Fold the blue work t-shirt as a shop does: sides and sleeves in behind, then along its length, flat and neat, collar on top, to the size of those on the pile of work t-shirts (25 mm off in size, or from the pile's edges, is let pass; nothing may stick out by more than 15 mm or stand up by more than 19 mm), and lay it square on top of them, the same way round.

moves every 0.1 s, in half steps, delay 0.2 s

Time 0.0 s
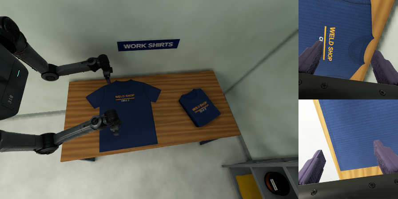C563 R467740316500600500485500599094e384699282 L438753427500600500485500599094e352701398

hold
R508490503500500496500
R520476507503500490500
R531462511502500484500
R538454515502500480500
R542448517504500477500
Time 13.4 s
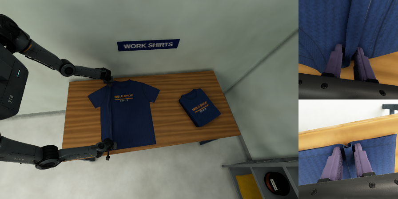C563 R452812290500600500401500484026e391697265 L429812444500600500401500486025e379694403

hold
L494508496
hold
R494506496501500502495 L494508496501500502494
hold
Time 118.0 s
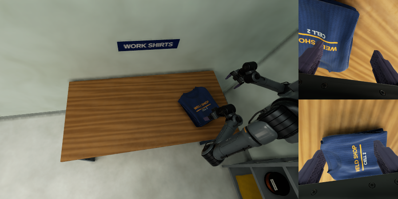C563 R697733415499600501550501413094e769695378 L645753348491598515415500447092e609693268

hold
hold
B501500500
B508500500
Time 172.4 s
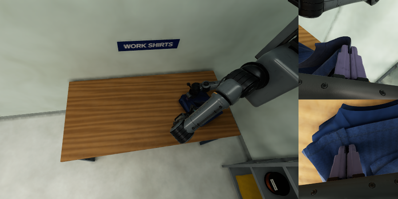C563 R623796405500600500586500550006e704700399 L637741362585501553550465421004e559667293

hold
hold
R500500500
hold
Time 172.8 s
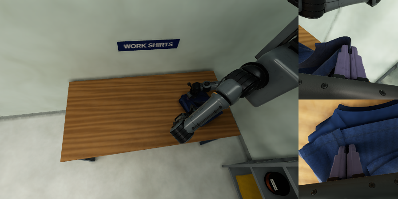C563 R624796405500600500586500550006e705701398 L637741362585501553550465421004e559667293

hold
hold
R502500499
hold
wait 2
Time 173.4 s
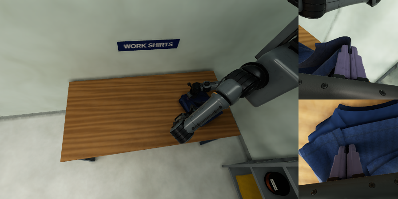C563 R624796405500600500586500550006e705701398 L637741362585501553550465421004e559667293

hold
Re500498515
Re498498533
R499500503e497496540
Re493496540
R499500498e489494541
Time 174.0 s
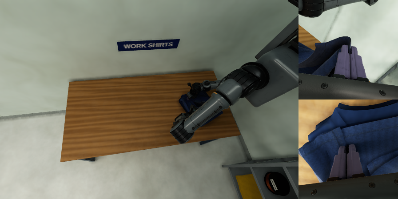C563 R624796405500600500586500550006e705700404 L637742362585501553550465421004e559667293

Re484492541
Re483488542
Re478486541
R500500500498500501500e475484540
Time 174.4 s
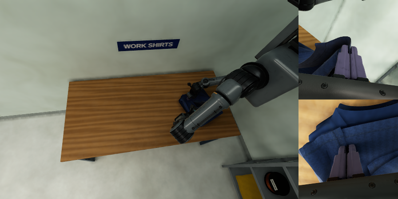C563 R624796405500600500586500550006e702698413 L637741362585501553550465421004e559667293

Re471482540
Re467480540
R497498499e463478537
Re462474533
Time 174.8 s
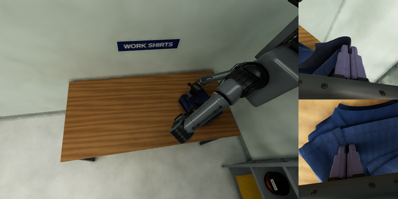C563 R625796405499600500586500550006e696695422 L637742362585501553550465421004e559667293

Re461472531
Re464474528
R497494497498500501500
R493488494497500503500
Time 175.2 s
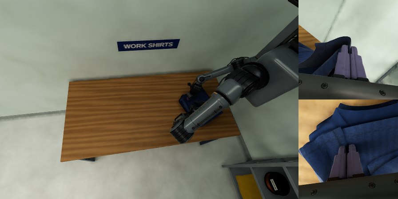C563 R624796405499600500586500550006e688689429 L637742362585501553550465421004e559667293

R492486490498502505500
R489486489498500505500
R484488487496500506500
R482490488496500506500
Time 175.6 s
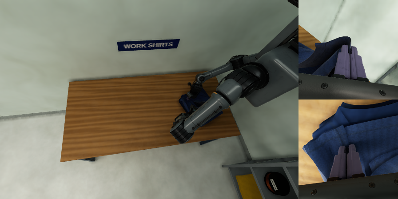C563 R623793403497600499587504550006e689689431 L637741363585501553550465421004e559667293

R479496487496500506500
R476498484496500506500
R473500483498500505500
R471500482498500505500
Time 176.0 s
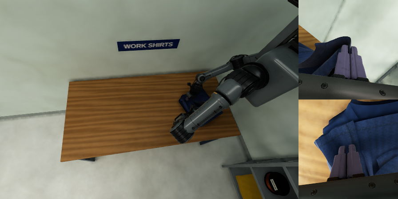C563 R619792401492600495586509550006e688688430 L637742362585501553550465421004e559667293

R471500482498500505500
R472500484497500503500
R477500486
R477500486499500503500
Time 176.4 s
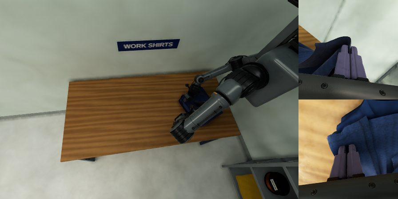C563 R613792396489599494586513550006e683688427 L637742362585501553550465421004e559667293

R482508488
R487516490
R489518494
R491518495
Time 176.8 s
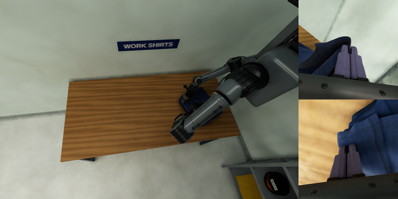C563 R608793394488599493586514549006e679687422 L637742362585501553550465421004e559667293

R497512497
R499504498
hold
hold
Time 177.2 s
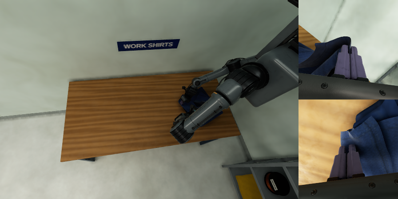C563 R607796393488599493586514549006e677687420 L637741362585501553550465421004e559667293

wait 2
R503500503
R506500504
R509500505
R509502507
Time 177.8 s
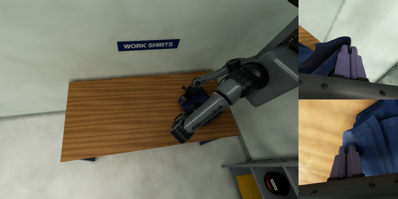C563 R607796393488599493586514549006e678687420 L637741362585501553550465421004e559667293

R512502508
R512500508
R512500508
R512500508
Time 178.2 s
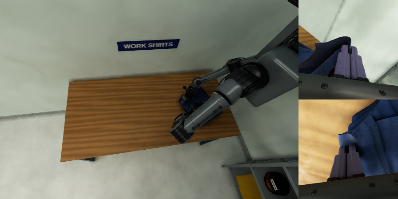C563 R609796394487599493586514549006e680688423 L637741362585501553550465421004e559667293

R512500508
R512502508
R509502507
R509500507
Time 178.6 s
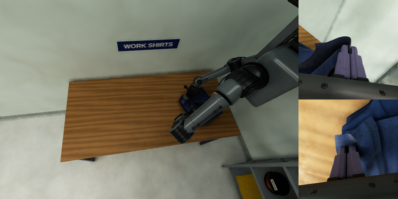C563 R612796396488599493586514549006e683688425 L637742362585501553550465421004e559667293

R509500507
R507500506
hold
hold
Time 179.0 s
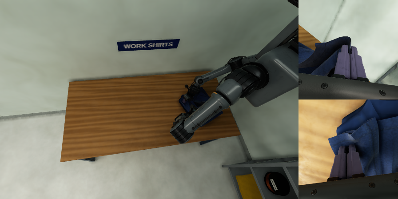C563 R614796398488599493586514549006e685689427 L637742362585501553550465421004e559667293

R502502499
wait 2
R500500500
hold
R503500501501500497500
R505500502504500494500
R506502504505498491500
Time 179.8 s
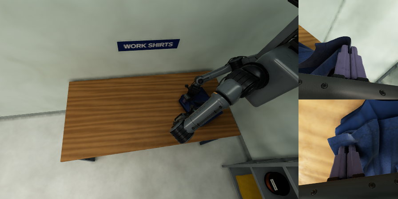C563 R614796398488599493586514549006e684689426 L637742362585501553550465421004e559667293

R509502505505498491500
R511500506505500491500
R511500506505502491500
R508502503505500491500
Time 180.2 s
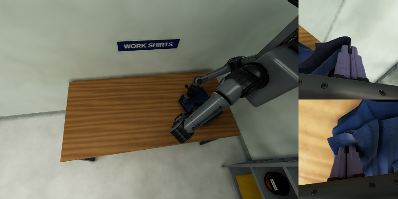C563 R615796399494600496586507550006e682688425 L637741362585501553550465421004e559667293

R506502504505500491500
R506500504504500494500
hold
hold
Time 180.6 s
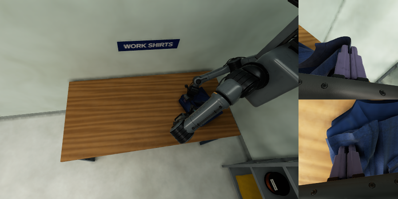C563 R617796399500600500586500550006e680687423 L637741362585501553550465421004e559667293

hold
hold
R500504500
R500508500499500498505
R503506501
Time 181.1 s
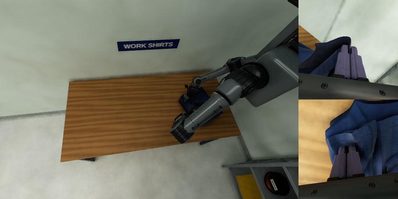C563 R617797400500600501586500550006e679687422 L637741362585501553550465421004e559667293

R505504502498500501510
R508504503
R509504505500500500515
R510504504
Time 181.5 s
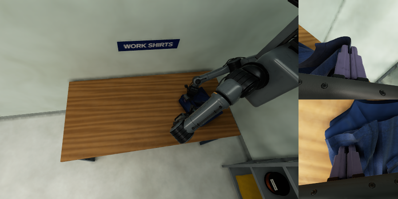C563 R618797400500600500586500550016e680687423 L637742362585501553550465421004e559667293

R510504504500502500506
R510504504
R510504504502500499505
R510504504
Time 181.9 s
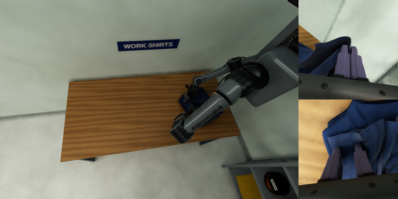C563 R619797400500600500587500550026e681688424 L637741362585501553550465421004e559667293

R510504504499500498506
R511504506
R509504507500500500505
R509504507
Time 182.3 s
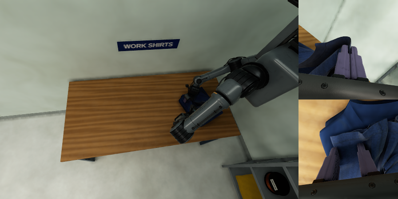C563 R620797401500600500587500550036e682688424 L637741362585501553550465421004e559667293

R509504505500500500506
R510504504
R510504504500500500506
R511504506
